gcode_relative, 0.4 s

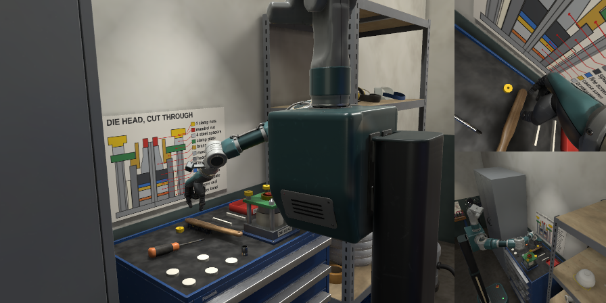R 682 -187 94, -1 -1 -100, 100 0 -1, 26, tips 15 18 125, 15 75 125, 6 43 74, -10 40 66, -22 39 59. Base. Camera -296 634 496, 69 -70 -16, -72 -70 -4

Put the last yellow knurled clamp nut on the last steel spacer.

G91 G1 X32.3 Y37.7 Z-28.1 A-0.1 B-0.1 C22.1 S26.0
